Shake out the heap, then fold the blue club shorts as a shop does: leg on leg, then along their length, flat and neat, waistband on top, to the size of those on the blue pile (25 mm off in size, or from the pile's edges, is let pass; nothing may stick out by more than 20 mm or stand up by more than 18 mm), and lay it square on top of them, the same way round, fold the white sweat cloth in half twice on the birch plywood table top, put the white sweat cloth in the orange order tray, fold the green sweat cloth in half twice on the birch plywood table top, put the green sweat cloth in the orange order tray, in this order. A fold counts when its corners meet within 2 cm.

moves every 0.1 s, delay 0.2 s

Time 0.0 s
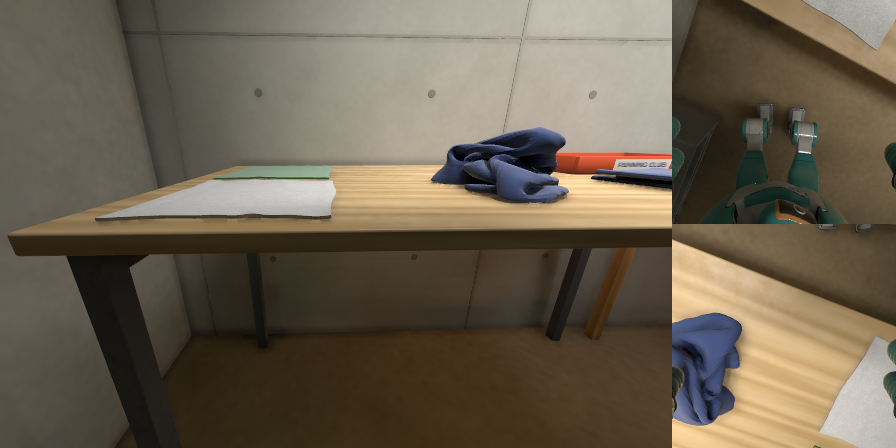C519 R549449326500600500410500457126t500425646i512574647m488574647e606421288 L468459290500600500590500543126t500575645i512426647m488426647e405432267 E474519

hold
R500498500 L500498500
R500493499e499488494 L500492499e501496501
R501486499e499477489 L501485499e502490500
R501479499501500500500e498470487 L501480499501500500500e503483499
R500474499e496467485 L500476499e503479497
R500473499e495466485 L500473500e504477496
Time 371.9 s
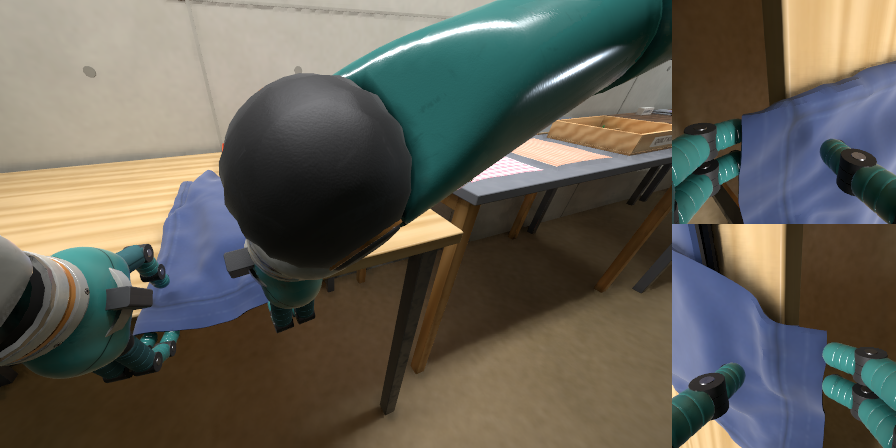C532 R482555306472577558534564431050t500466645i512533646m488533646e562487306 L450559297484577562482436574046t500532645i512469646m488469647e398473247 E480532

R503503495 L503497491
R502502496 L503498493
hold
hold
hold
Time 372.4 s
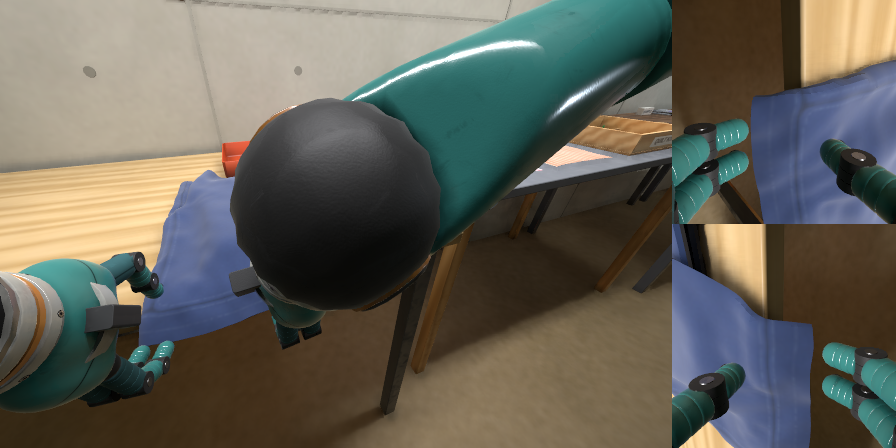C532 R484556304472577558534564431050t500466645i512533646m488533646e562489306 L451557292484577562481436574046t500532645i512469646m488469647e397474247 E480532

hold
hold
hold
L501501500
hold
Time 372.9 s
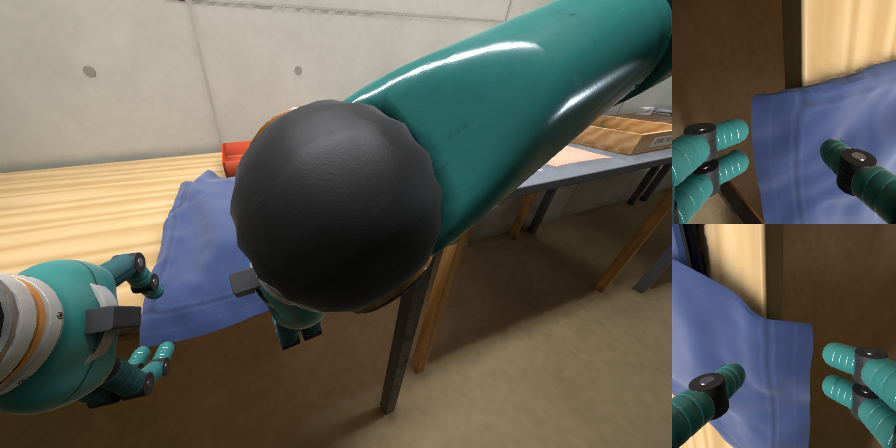C532 R484556304472577558534564431050t500466645i512533646m488533646e562489306 L451557292484577562482436574046t500532645i512469646m488469647e397474247 E480532

L500500500
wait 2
R503490503498502501500 L497489501499498498500
R506478507496505502500e510483504 L493477503499496496500
R509468512495508503500e516475505 L491466505498493494500
R511465515493510504500e520475504 L490462505497491492500
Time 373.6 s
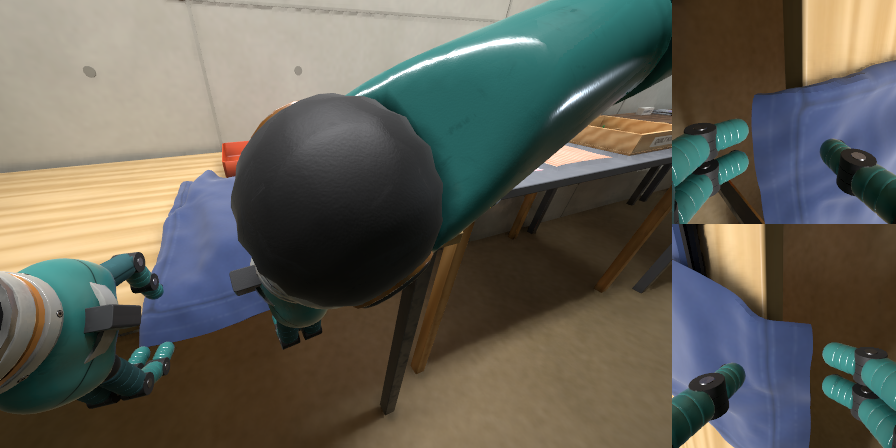C532 R485553305472578557531563429050t500466645i512533646m488533646e564486307 L451554293485577561479437574046t500532645i512469646m488469647e395470245 E480532

R513469518493512506500e522479502 L489465507498488491500
R513477518493514506500 L488474508499486490500
R512480519494515507500 L488480509499485491500
R512482519494516507500 L488482509499484491500
R513484518494516506500 L489483509500484491500
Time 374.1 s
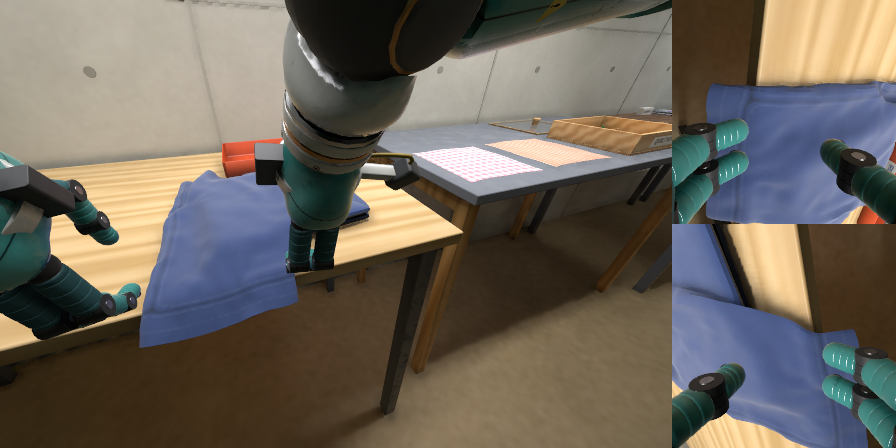C532 R491538313476582553509556417050t500466645i512533646m488533646e575476308 L445538296485582556454444569046t500532645i512469646m488469647e390458239 E480532

R512484518495516506500 L489484509500484492500
R512485519495516507500 L489486509500484492500
R512486519495516507500 L489486510500484491500
R512488519495516507500 L488487511500484491500
R512489519494517506500 L488488511500483492500
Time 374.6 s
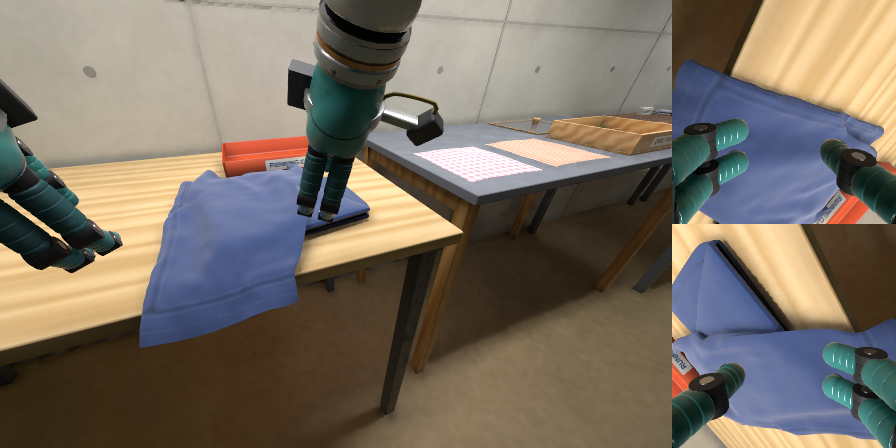C532 R498529323481584550476546414050t500466645i512533646m488533646e583473306 L439529301483585550427454551046t500532645i512469646m488469647e388455235 E480532

R511489519494516506500e508493498 L490489511500483492500
R511489519495516507500e509492498 L490490511500484491500
R511491519495516507500 L490491511501484491500
R511492519495516506500 L490492511500484492500e501497500
R511493519495516506500 L490492512500484492500e502496501
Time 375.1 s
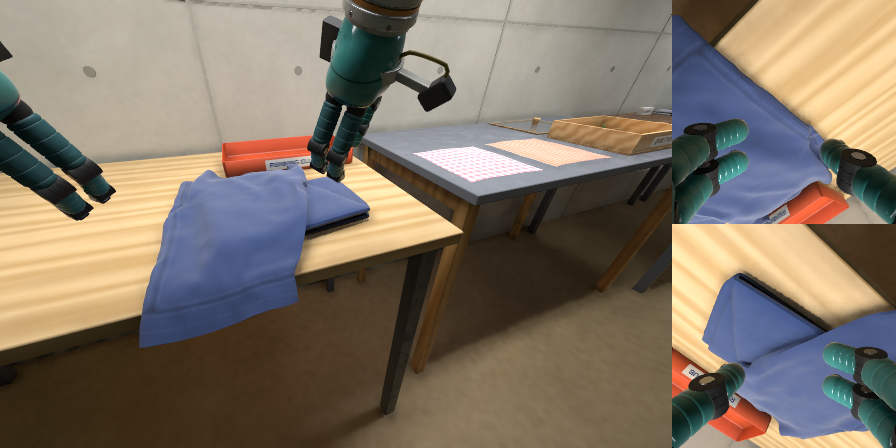C532 R504523334485587546446532422050t500466645i512533646m488533646e588470305 L433523307482588545409469525046t500532645i512469646m488469647e387454234 E480532

R511493519494516507500 L491493513500484491500
R511496519494516507500 L492496512500484491500
R510494520495516507500 L492495513500484491500
R509496519495516506500 L492496514500484492500
R509497518495516506500 L492497514500484492500
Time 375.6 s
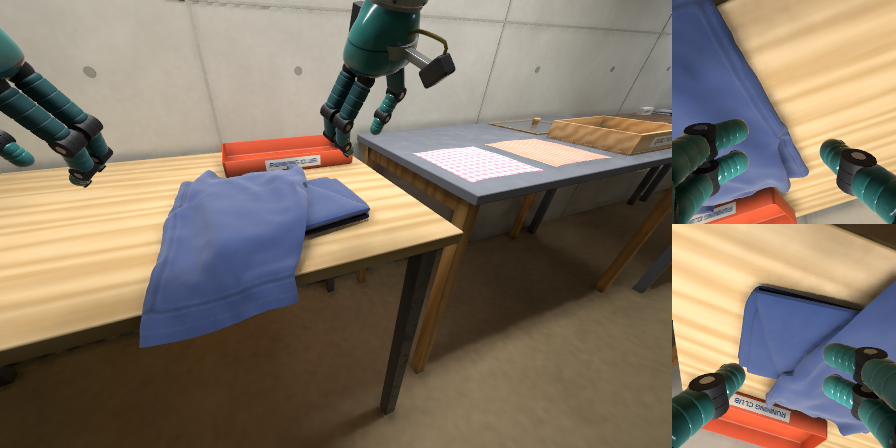C532 R511519345487591540420514442050t500466645i512533646m488533646e591469304 L427519314484591539401486493046t500532645i512469646m488469647e388453235 E480532

R508498517495514506500 L493498513501486492500
R507499515496512505500 L495499511501488493500
R505499511497509504500 L496499509500491495500
R504500507498506503500 L497499507500494497500
R502500504499504502500 L499499503500496498500
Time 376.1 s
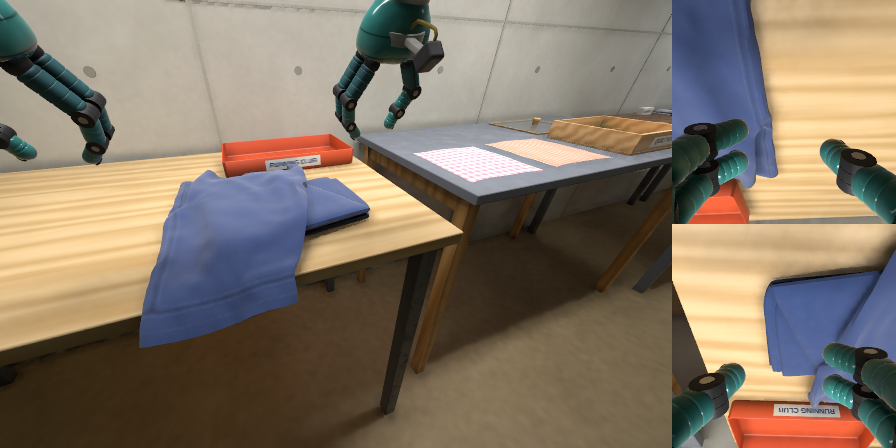C532 R515518353487593535407502463050t500466645i512533646m488533646e591470304 L424518320487593536405499469046t500532645i512469646m488469647e390455238 E480532

hold
L500500500
hold
B501500500
B508501500
B520502500
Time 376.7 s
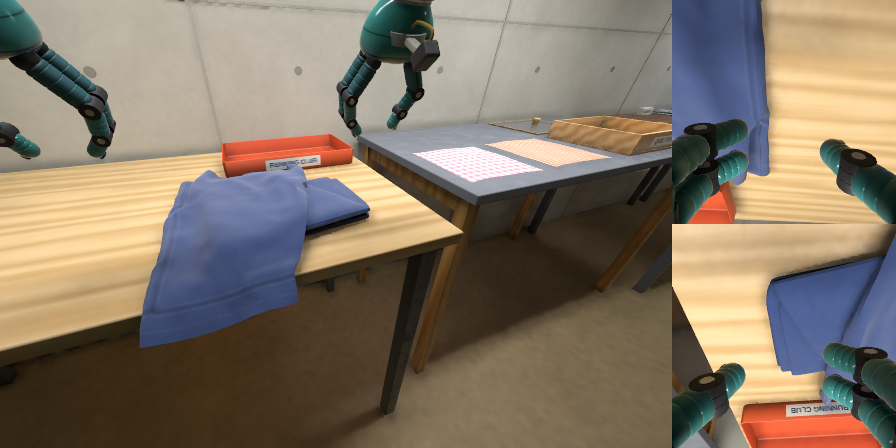C532 R515518354487593535406500466050t500466645i512533646m488533646e591470304 L424518321488593535406501465046t500532645i512469646m488469647e390455239 E480532

R499501503 B535503499
B547504499
B555504499
B559504499
B559505499
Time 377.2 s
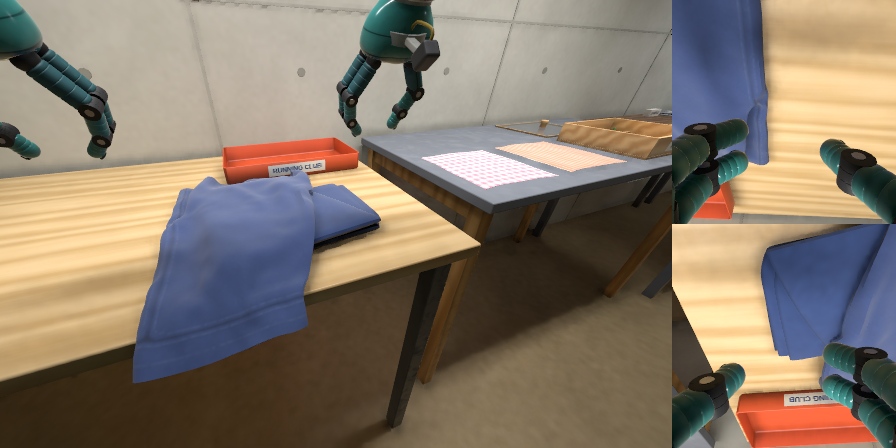C531 R514517363487593535406500467050t500466645i512533646m488533646e588470315 L422517330488593535406501466046t500532645i512469646m488469647e387455251 E480532

B555505499
B547504499
B536503500
B522502500
hold
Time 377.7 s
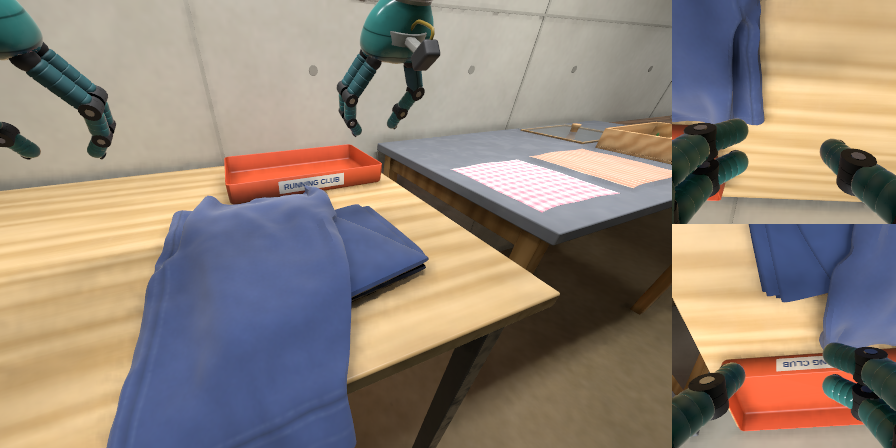C532 R513518358487593535406500466050t500466645i512533646m488533646e588470308 L421518324488593535406501465046t500532645i512469646m488469647e387455242 E480532

hold
hold
hold
hold
hold
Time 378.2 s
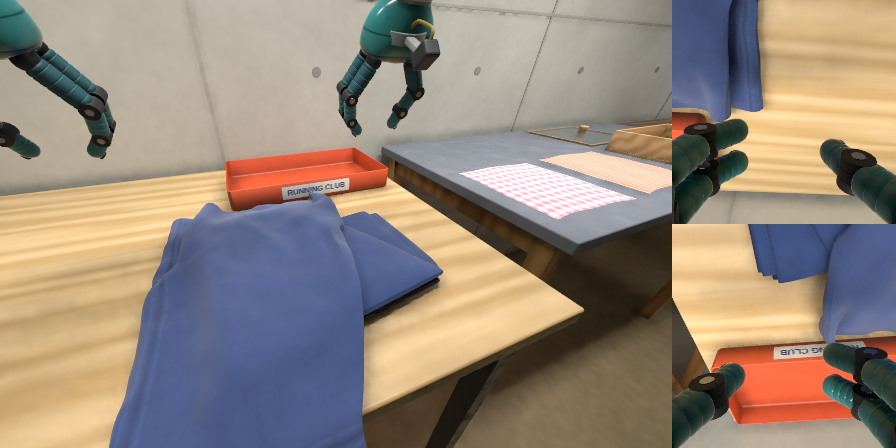C532 R514519354487593535406500467050t500466645i512533646m488533646e590471304 L423519321488593536406501466046t500532645i512469646m488469647e389457238 E480532

hold
hold
hold
hold
L502506507500500497500t500495500i500505500m500505500
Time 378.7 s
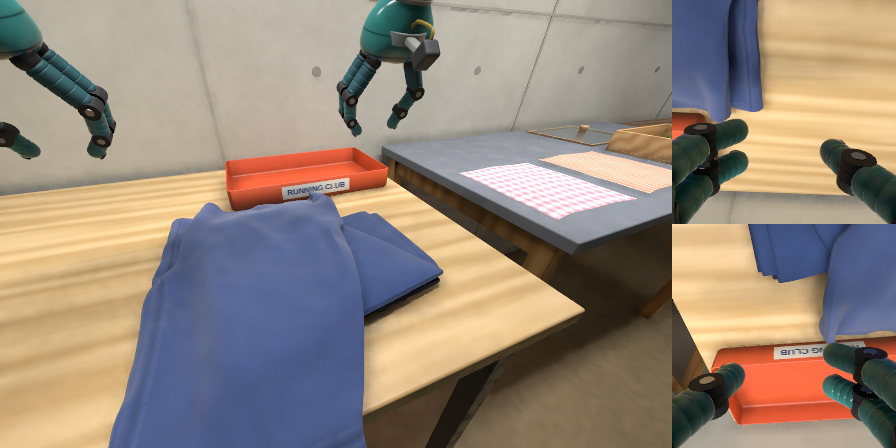C532 R513519355487593535406500466050t500466645i512533646m488533646e589471305 L422519322488593535406501466046t500532645i512469646m488469647e388456239 E480532

L504513514500501493500t500493499i500505499m500506499
R500500500 L506522521500501489500t500497500i500502500m500503500
L508528526500501487500t500493498i500506499m500506499
L509531527500501486500t500484495i500513497m500513497
L510532525500501485500t500497500i500502500m500502500
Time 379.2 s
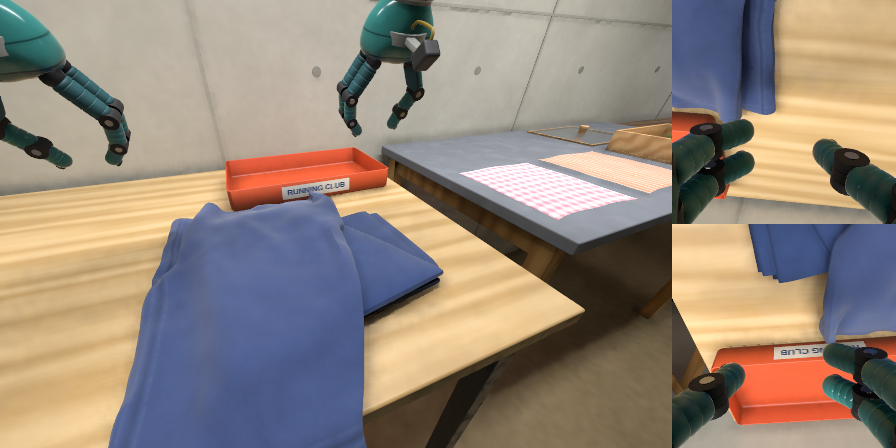C532 R513519355487593535406500466050t500466645i512533646m488533646e589471305 L424526329499594535407512466037t500527645i512473646m488474646e391464243 E480532

L511533523500501485500t500506502i500496501m500496501
L512534521500502486500
L513534519500501488500
L513534517500501490500
L511529513
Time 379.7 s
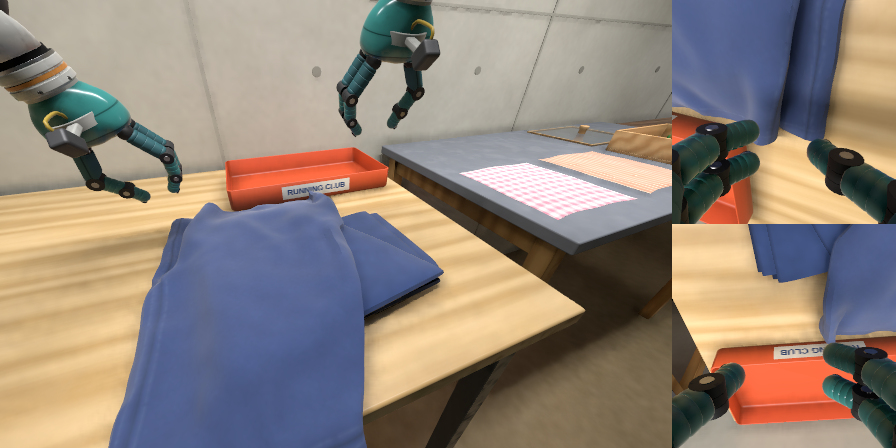C532 R513519355487593535406500466050t500466645i512533646m488533646e589471305 L430544342525591533412536469034t500526645i512475646m488475646e400481251 E480532

L508521509501500499500
L505510505
hold
hold
L501501501
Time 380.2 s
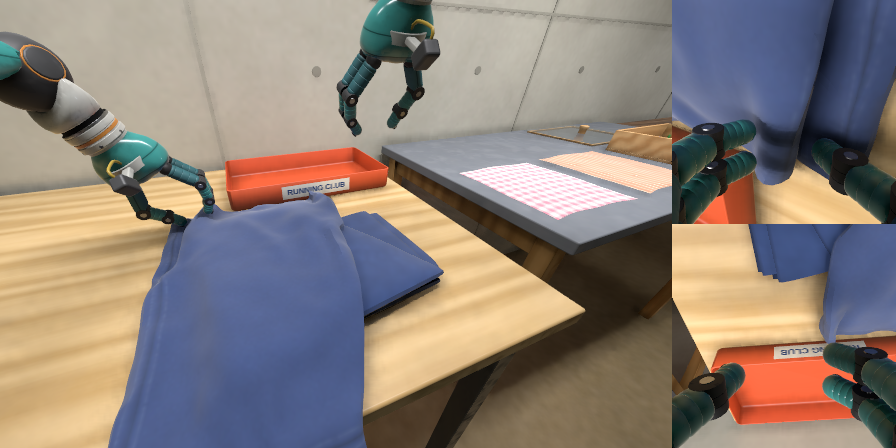C532 R513519355487593535406500466050t500466645i512533646m488533646e589471305 L435555347532589534415542469035t500527645i512474646m488475646e408488254 E480532

L503502501
L506502502
L507501503
L507500503
L507500503
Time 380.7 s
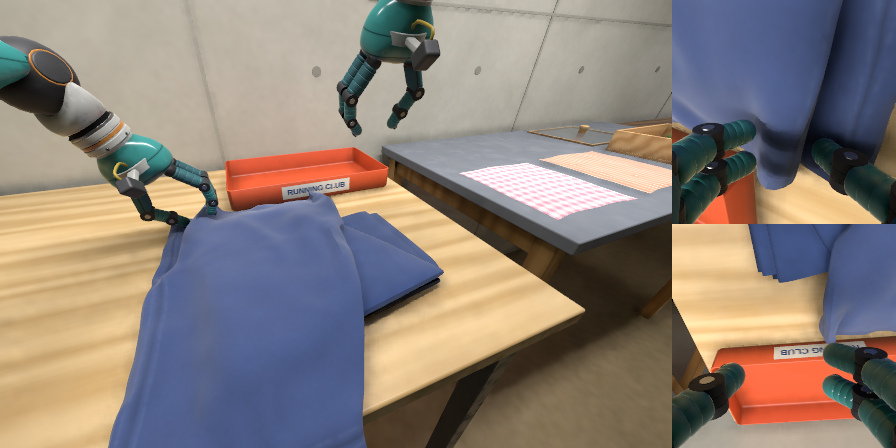C532 R513519355487593535406500466050t500466645i512533646m488533646e589471305 L437556348532589534415542469035t500527645i512474646m488475646e410489255 E480532

L506500502
L505499502
Le501496502
L501500500
hold
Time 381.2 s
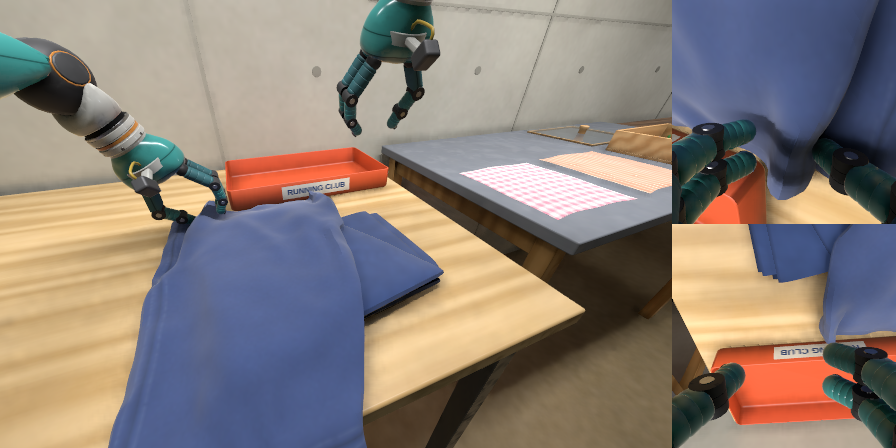C532 R513519355487593535406500466050t500466645i512533646m488533646e589471305 L440555349532589534415542469036t500527645i512474646m488475646e412488257 E480532

hold
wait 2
L499500500t500495500i500504500m500505500
L498499500
L498499499
L498499499t500495500i500504500m500505500
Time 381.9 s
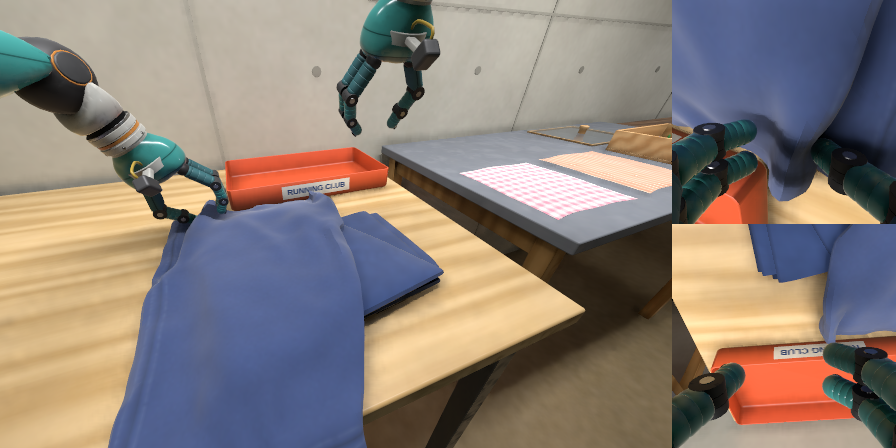C532 R513519355487593535406500466050t500466645i512533646m488533646e589471305 L440555349531589534415542469030t500524645i512477646m488478646e411488257 E480532

Li500504500m500505500
L499499500t500496500
L499499500t500495500i500504500m500505500
Li500504500m500505500
Lt500495500m500505500
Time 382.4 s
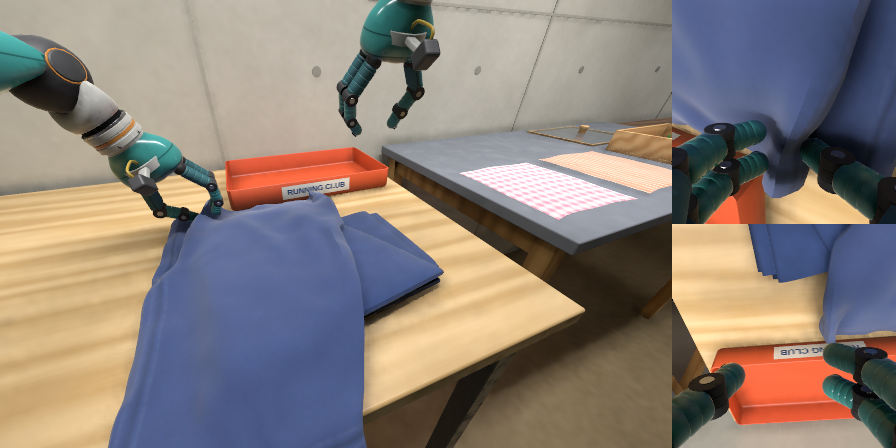C532 R513519355487593535406500466050t500466645i512533646m488533646e589471305 L439555348531589534415542469018t500518645i512482646m488484646e411488256 E480532

Lt500495500i500504500m500505500
Lt500495500i500504500m500505500
Lt500495500m500505500
Lt500495500i500504500m500505500
Lt500495500i500504500m500505500
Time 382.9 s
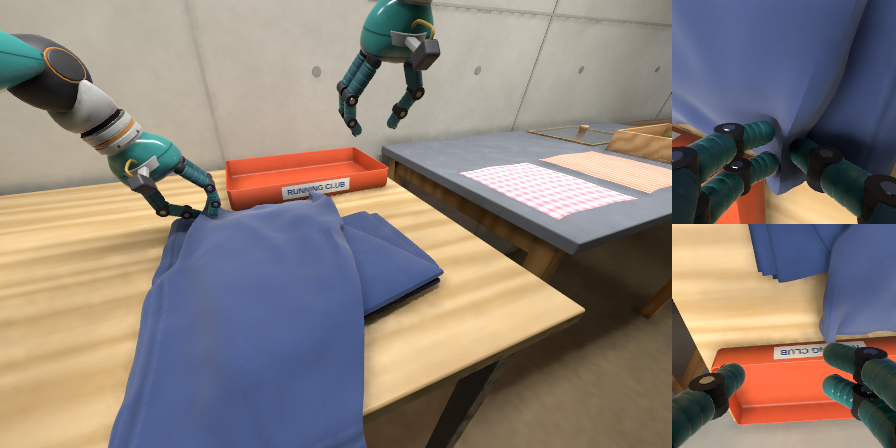C532 R513519355487593535406500466050t500466645i512533646m488533646e589471305 L439555348532589534415542469004t500510645i512487646m488491647e411488256 E480532

Lt500495500i500504500m500505500
Lt500494499i500505500m500506499
Lt500498499i500505500m500507499
Li500506500
Li500507499m500503499
L500498500i500508499
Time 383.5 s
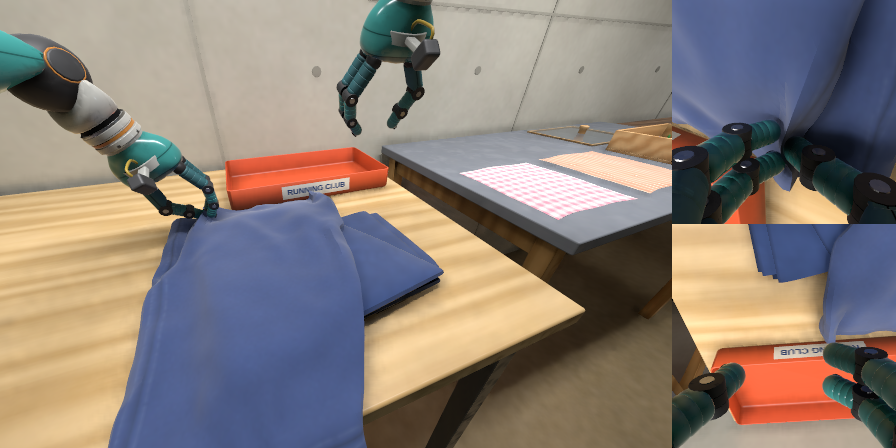C532 R513519355487593535406500466050t500466645i512533646m488533646e589471305 L439555348532589534415542469000t500510647i512491648m488495648e411488256 E480532

L499495500i500508499
L498492499t500487494i500509495m500512495
L498490499t500475487i500517490m500521490
L498489499t500467478i500524484m500529483
L499489499t500468479i500524486
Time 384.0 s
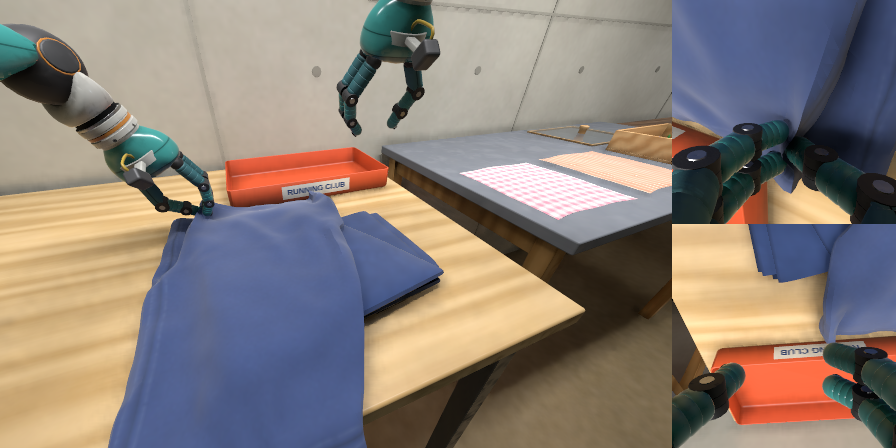C532 R513519355487593535406500466050t500466645i512533646m488533646e589471305 L438552348531589534415542469000t500509646i512495647m488496648e409486256 E480532

L499490500
L499492500m500526484
L499496500
L499499500
hold
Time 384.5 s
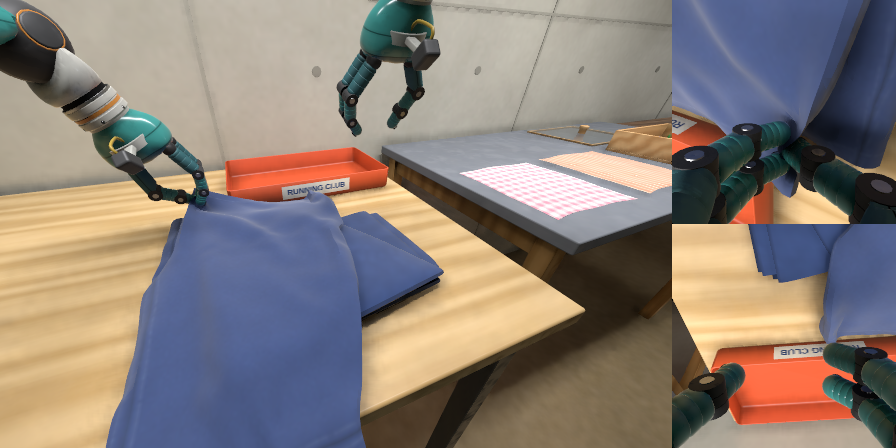C532 R513519355487593535406500466050t500466645i512533646m488533646e589471305 L438547348531589534415542469000t500508646i512496646m488497647e407484255 E480532

hold
L500496499
L500493497
L499489495
L498488494
L497487494
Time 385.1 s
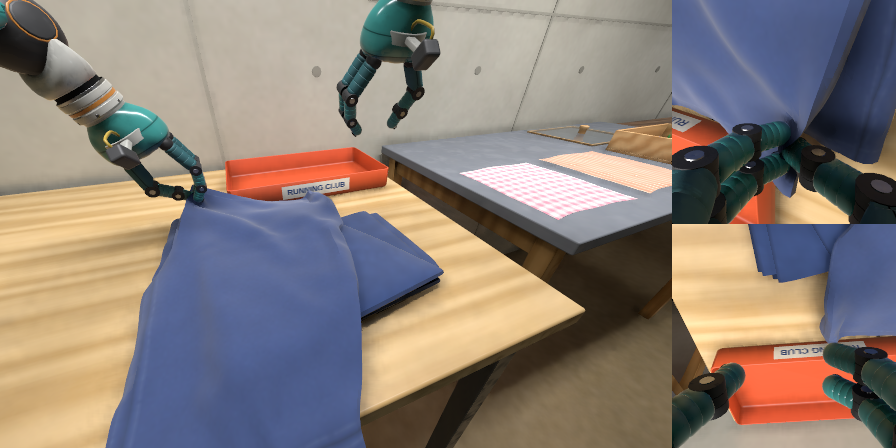C532 R513519355487593535406500466050t500466645i512533646m488533646e589471305 L438545347531589534415542469000t500508646i512496646m488497647e405482254 E480532

L496490494
L494492495
L492495496
L491496496
L488497496e493495495
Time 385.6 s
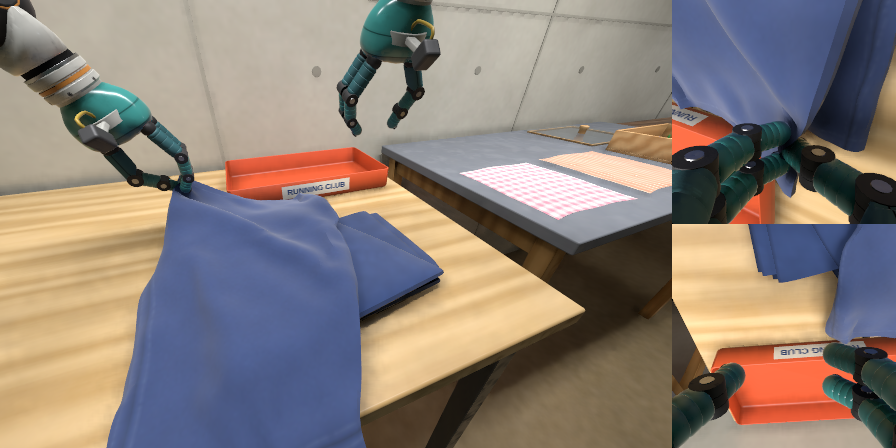C532 R513519355487593535406500466050t500466645i512533646m488533646e589471305 L435539344531589534415542469000t500508646i512496646m488497647e401480251 E480532

L486498496
L486498495
L488499495
L490499496
L495500498
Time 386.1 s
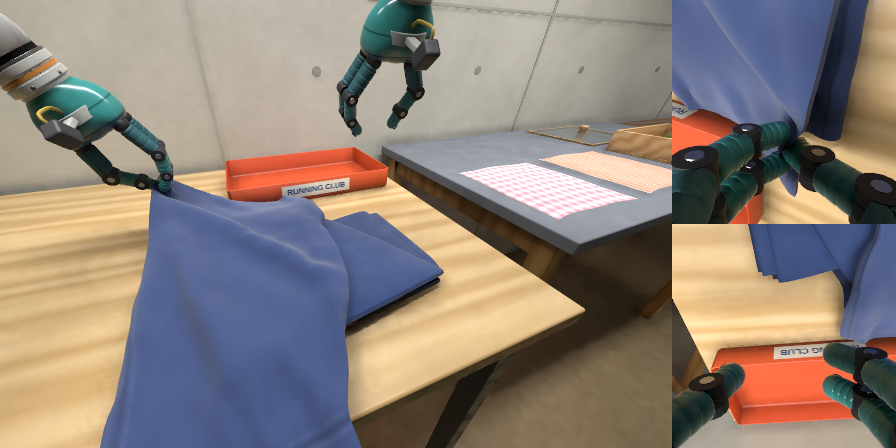C532 R513519355487593535406500466050t500466645i512533646m488533646e589471305 L428538341531589534415542469000t500508646i512496646m488497647e397478248 E480532

hold
hold
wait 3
L498503501
L497507503
L496511504
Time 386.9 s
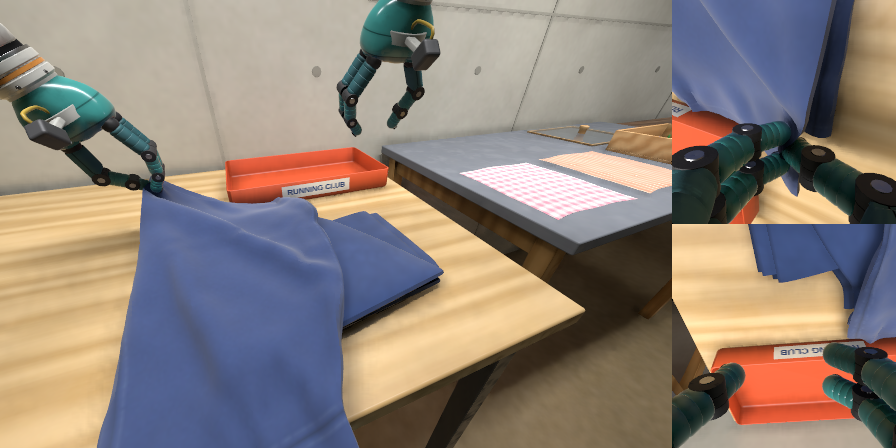C532 R513519355487593535406500466050t500466645i512533646m488533646e589471305 L427538341532589534415542469000t500508646i512496646m488497647e396479248 E480532

L496513504
L497515504
L497515504
L497516503
L497516502
